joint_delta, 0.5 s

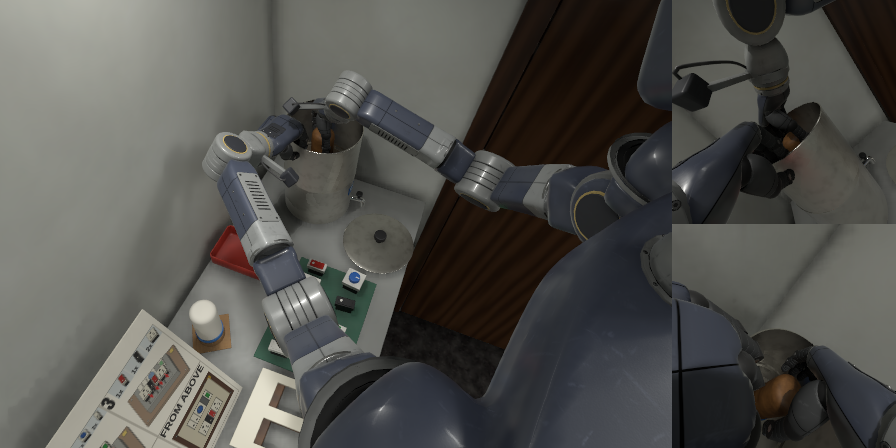R joints 22 50 -50 69 8 -81 52, 646 -215 949, 0 0 -100, 88 -47 0, 73, tips 15 3 124, 21 91 126, 4 91 126, -13 91 122, -28 93 108. L joints -21 50 12 44 50 -63 -72, 626 -129 972, 15 -44 -89, -28 84 -46, 0, tips 15 -38 124, 22 -52 125, 4 -54 126, -13 -66 122, -27 -76 109. Torso joints 652. Base. Camera 100 284 1638, 40 -43 -81, -64 -76 9

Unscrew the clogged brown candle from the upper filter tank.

R438526509437446421673499t500500500i500500500r500500500l500500500 L500499502500502501501500t504472486i498512494m500512494r500504499l500502500 B500500500
